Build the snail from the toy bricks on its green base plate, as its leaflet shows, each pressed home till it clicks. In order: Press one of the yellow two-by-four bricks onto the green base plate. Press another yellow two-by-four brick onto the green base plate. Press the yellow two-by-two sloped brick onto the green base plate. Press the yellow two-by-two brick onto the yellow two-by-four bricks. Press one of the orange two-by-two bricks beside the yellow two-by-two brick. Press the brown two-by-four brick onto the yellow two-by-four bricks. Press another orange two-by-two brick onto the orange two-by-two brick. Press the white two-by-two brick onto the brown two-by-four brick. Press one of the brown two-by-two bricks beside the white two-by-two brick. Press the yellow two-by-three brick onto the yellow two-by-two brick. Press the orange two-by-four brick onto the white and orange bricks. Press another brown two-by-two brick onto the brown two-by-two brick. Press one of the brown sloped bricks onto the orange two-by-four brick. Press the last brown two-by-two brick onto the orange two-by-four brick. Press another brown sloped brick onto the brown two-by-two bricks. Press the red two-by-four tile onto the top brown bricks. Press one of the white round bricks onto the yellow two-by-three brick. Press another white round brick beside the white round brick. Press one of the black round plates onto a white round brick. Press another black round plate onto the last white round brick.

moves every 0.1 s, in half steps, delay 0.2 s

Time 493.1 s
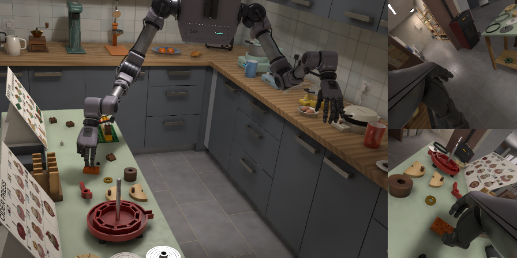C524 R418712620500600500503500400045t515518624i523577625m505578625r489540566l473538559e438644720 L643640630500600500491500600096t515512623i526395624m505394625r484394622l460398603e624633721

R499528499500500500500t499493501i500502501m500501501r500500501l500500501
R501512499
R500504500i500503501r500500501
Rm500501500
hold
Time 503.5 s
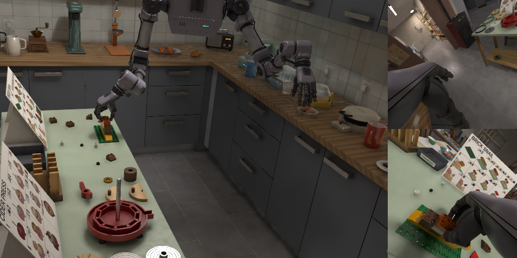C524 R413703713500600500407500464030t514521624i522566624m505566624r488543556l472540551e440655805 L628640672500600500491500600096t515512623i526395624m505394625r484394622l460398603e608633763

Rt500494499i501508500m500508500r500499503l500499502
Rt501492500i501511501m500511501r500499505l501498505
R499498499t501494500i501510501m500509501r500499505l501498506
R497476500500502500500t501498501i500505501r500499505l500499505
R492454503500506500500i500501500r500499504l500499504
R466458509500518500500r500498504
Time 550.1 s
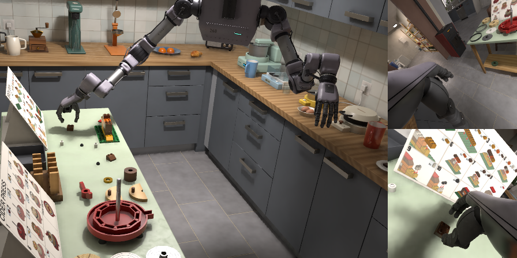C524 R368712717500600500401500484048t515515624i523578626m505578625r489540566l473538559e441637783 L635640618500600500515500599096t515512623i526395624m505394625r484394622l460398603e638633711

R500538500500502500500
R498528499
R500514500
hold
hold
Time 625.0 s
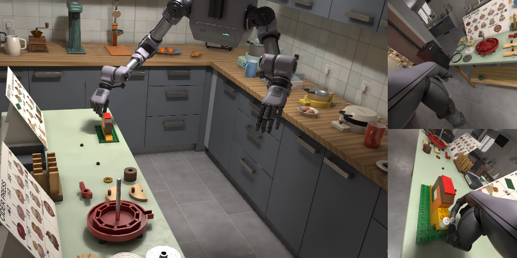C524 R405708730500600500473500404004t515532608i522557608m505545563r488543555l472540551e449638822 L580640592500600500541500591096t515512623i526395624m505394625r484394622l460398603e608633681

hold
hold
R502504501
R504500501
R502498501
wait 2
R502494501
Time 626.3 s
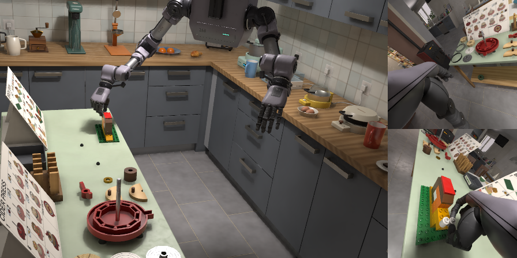C524 R405706730500600500473500404004t515532608i522557609m505545563r488543555l472540551e449637823 L580640592500600500541500591096t515512623i526395624m505394625r484394622l460398603e608633681

hold
R499506502
R499514502
R499516502
R500514500
R500514500
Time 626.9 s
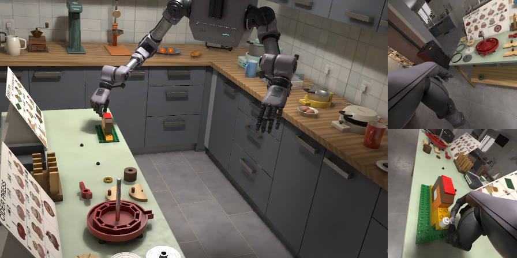C524 R405708731500600500473500404004t515532608i522557609m505545563r488543555l472540551e449637822 L580640592500600500541500591096t515512623i526395624m505394625r484394622l460398603e608633681

R502516501
R501514502501502498500
hold
R503506503t503509497l500501500
R503502503
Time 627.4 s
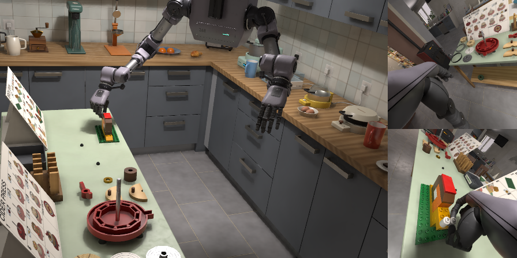C524 R405709730500600499473499404005t515531608i522556607m505545563r488543555l472540551e450638821 L579640592500600500541500591096t515512623i526395624m505394625r484394622l460398603e608633681

R501500502
hold
R501502502
Rt503508497i500495499
Ri500495498
hold
Rt502506497i500496498
Rt501502499i500498499
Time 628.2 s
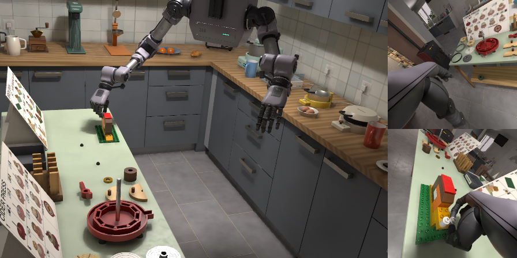C524 R405708730500600500472500404004t515531608i522556608m505545563r488543555l472540551e449638822 L580640592500600500541500591096t515512623i526395624m505394625r484394622l460398603e608633681

Rt500499500i500500501
Ri500501500
Rt500499500
Rt500499500i500501500
Rt500496500i500503500
Rt500495500i500504500
Rt500497500i500504500
Rt501500500i500502500
Rt500501500
hold
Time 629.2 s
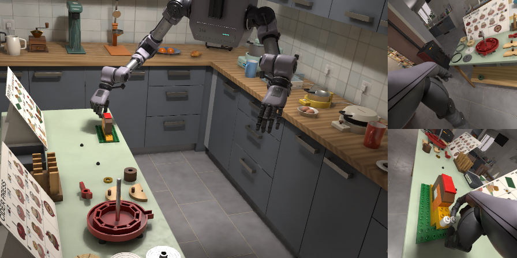C524 R405709731500600500472500404012t515526608i522561608m505545563r488543555l472540551e449638822 L580640592500600500541500591096t515512623i526395624m505394625r484394622l460398603e608633681

Ri500499500
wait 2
R501476498
R499454489500504500500
R485458461500510500500t500501500i500502500m500499503r500499503l500499502
R477480432500514500500i500502501m500498507r500498506l501498505
R472492410500518500500i500502501m500498507r500498508l501497506
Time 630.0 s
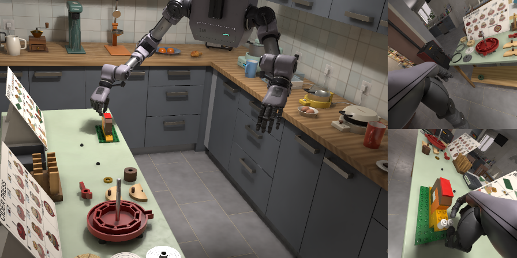C524 R405704730500600500471500404011t515527608i522561609m505545563r488543555l472540551e447636823 L580640592500600500541500591096t515512623i526395624m505394625r484394622l460398603e608633681

R469496407500518500500t501501500i500502501m500499507r500498506l500498506
R469496405499518502500m500500505r500499505
R470498403501520502500
R473506412501518502500l500500501
R477514424499516502500m500500501l500500501
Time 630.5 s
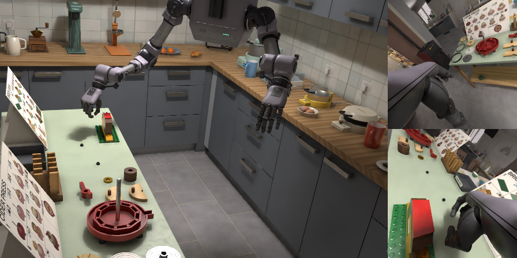C524 R397701708501600499457500410010t515529608i522564610m505543572r489540564l473537558e451647799 L580640592500600500541500591096t515512623i526395624m505394625r484394622l460398603e608633681

R485528455500512500500
R495536480500508500500
R499528498
hold
hold
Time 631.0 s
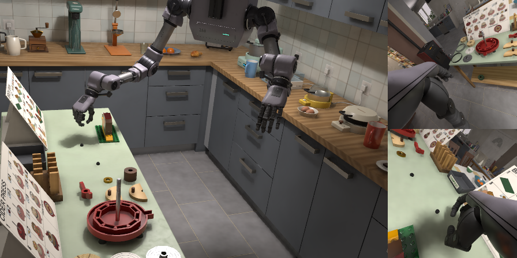C524 R393706693501600500446501416010t516529608i522564610m505543574r489540566l473537559e455650777 L580640592500600500541500591096t515512623i526395624m505394625r484394622l460398603e608633681

hold
B500500501
B502501510
B504503527
B506505545
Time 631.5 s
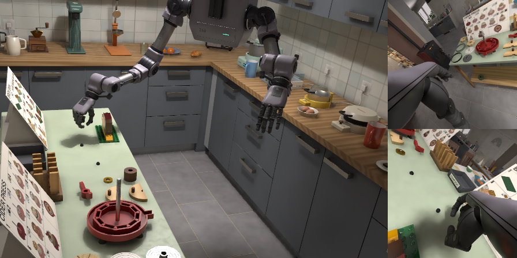C524 R393707692500600500446500416010t516529608i522564610m505543574r489540566l473537559e455650776 L580640592500600500541500591096t515512623i526395624m505394625r484394622l460398603e608633681

B507506558
B508506562
B507506561
B506506549
B504504534
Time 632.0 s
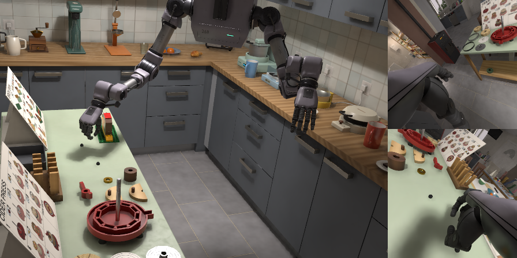C524 R411707662500600500462500407010t516529608i522564610m505543574r489540566l473537559e456650758 L613640597500600500524500597096t515512623i526395624m505394625r484394622l460398603e622633689

B502501515
hold
hold
hold
hold
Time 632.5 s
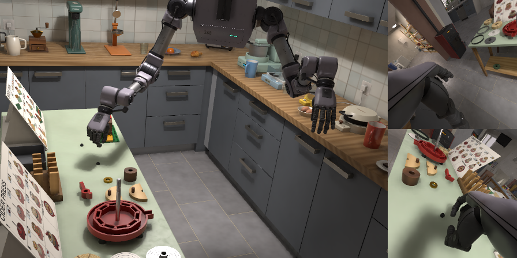C524 R420707650500600500470500405010t516529608i522564610m505543574r489540566l473537559e459650747 L627640602500600500516500599096t515512623i526395624m505394625r484394622l460398603e631633695

hold
R498500480500504500500
R496500459500508500500
R496502442500512500500
R497510445500512500500
R498522460500510500500
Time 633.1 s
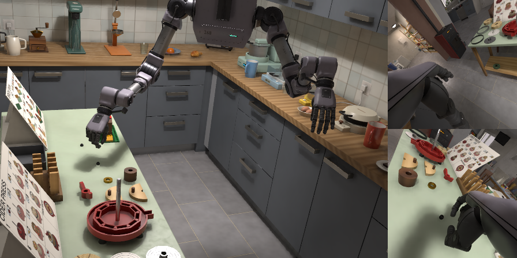C524 R420707646501600500468500405010t516529608i522564610m505543574r489540566l473537559e460649742 L627640602500600500516500599096t515512623i526395624m505394625r484394622l460398603e631633695

R499528478499506502500
R500522496
R500510500
hold
hold
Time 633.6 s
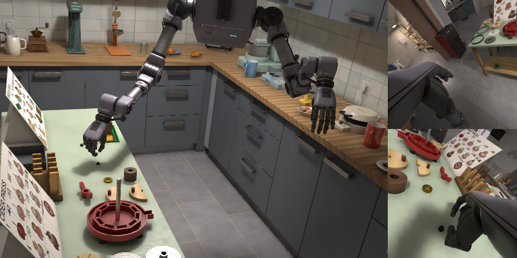C524 R419712637500600500461500408010t516529608i522564610m505543574r489540566l473537559e463646731 L627640602500600500516500599096t515512623i526395624m505394625r484394622l460398603e631633695

R500500500
hold
R500504500t500498500i500502500
R502516501
R502528501t500498500
R501536503i500501500
R499536502
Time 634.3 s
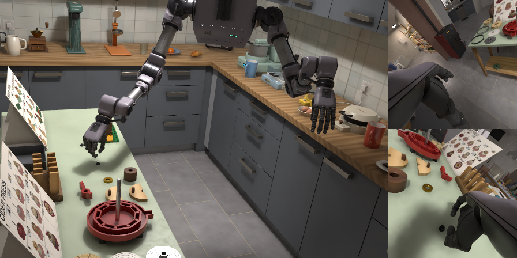C524 R419714637500600500461500408012t516528608i523566610m505543574r489540566l473537559e463646730 L627640602500600500516500599096t515512623i526395624m505394625r484394622l460398603e631633695

R499536502
R498530499
R499522497
R500512500
hold
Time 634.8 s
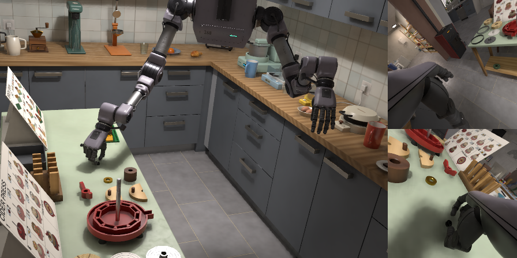C524 R419723638500600500461500408013t516527608i523567610m505543574r489540566l473537559e464644726 L627640602500600500516500599096t515512623i526395624m505394625r484394622l460398603e631633695

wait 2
Rt500502500i500498500
Rt500506500i500495500
Rt500505500
Ri500495500
Ri500495500
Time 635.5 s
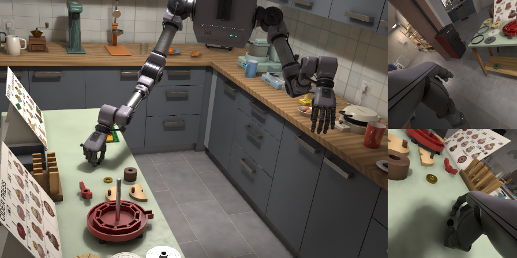C524 R419724638500600500461500408010t516528608i522565610m505543574r489540566l473537559e464644725 L627640602500600500516500599096t515512623i526395624m505394625r484394622l460398603e631633695

Rt500501500i500495500
Rt500502500i500495500
Rt500503500
Rt500501499i500498499
Rt501503498i500496497m500500497r500500498l500500498
